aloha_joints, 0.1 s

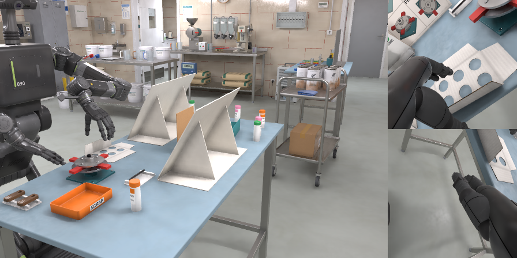R joints 65 66 -105 131 -141 38 -152, 292 -168 829, -3 -4 -100, 58 81 -5, 28, tips 55 104 74, 27 143 96, 4 150 106, -18 145 98, -40 124 84. L joints 60 27 -74 119 29 -98 78, 418 41 930, 0 0 -100, -100 2 0, 96, tips 15 11 123, 21 -101 126, 4 -106 125, -12 -106 121, -28 -104 102. Torso joints 333. Base. Camera 1470 -910 1380, -49 82 -30, 86 52 -1
[1.039, 0.464, -1.291, 2.085, 0.500, -1.713, 1.356, 1.00, 0.015, 0.011, 0.123, 0.021, -0.101, 0.126, 0.004, -0.106, 0.125, -0.012, -0.106, 0.121, -0.028, -0.104, 0.102, 1.142, 1.151, -1.824, 2.284, -2.457, 0.671, -2.650, 0.29, 0.055, 0.104, 0.074, 0.027, 0.143, 0.096, 0.004, 0.150, 0.106, -0.018, 0.145, 0.098, -0.040, 0.124, 0.084, 0.333, 0.000, 0.000, 0.000]

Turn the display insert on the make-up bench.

[1.006, 0.464, -1.317, 2.063, 0.456, -1.675, 1.361, 0.90, 0.015, 0.003, 0.124, 0.021, -0.100, 0.126, 0.004, -0.100, 0.125, -0.012, -0.102, 0.121, -0.027, -0.101, 0.104, 1.142, 1.151, -1.824, 2.284, -2.457, 0.671, -2.649, 0.29, 0.055, 0.104, 0.074, 0.027, 0.143, 0.096, 0.004, 0.153, 0.102, -0.018, 0.145, 0.097, -0.041, 0.125, 0.084, 0.333, 0.000, 0.000, 0.000]
